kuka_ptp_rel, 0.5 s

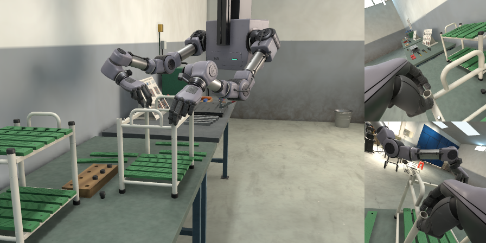R joints 65 -10 39 53 -107 -67, 609 -8 280, -27 25 -93, -7 96 28, 17, tips 15 31 124, 22 64 125, 5 62 125, -12 43 56, -28 40 51. L joints 48 6 65 -2 -64 29, 758 340 281, 29 -17 -94, -87 -46 -19, 16, tips 15 -32 124, 22 -64 126, 5 -61 125, -12 -43 56, -28 -40 51. Torso joints 542. Base. Camera 1622 1275 556, -68 -70 -21, -72 69 0

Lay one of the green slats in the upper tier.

R: PTP_REL {A1 -0.03, A2 0.40, A3 7.57, A4 1.98, A5 -4.16, A6 6.74}
R: GRIP(28.6)
R: SET_thumb({thumb_x 0.0, thumb_y -3.4, thumb_z -0.2})
R: SET_index({index_x 0.2, index_y 2.4, index_z -0.2})
R: SET_middle({middle_x 0.0, middle_y 2.5, middle_z 0.0})
R: SET_ring({ring_x 0.2, ring_y -2.8, ring_z 7.8})
R: SET_little({little_x 0.2, little_y -1.5, little_z 6.4})
L: PTP_REL {A1 0.55, A2 0.01, A3 4.12, A4 0.11, A5 -3.47, A6 0.33}
L: GRIP(28.4)
L: SET_thumb({thumb_x -1.1, thumb_y 3.6, thumb_z 0.9})
L: SET_index({index_x 0.1, index_y -1.9, index_z -0.2})
L: SET_middle({middle_x 0.0, middle_y -3.9, middle_z 0.3})
L: SET_ring({ring_x 0.2, ring_y 2.4, ring_z 7.7})
L: SET_little({little_x 0.5, little_y 2.4, little_z 6.9})
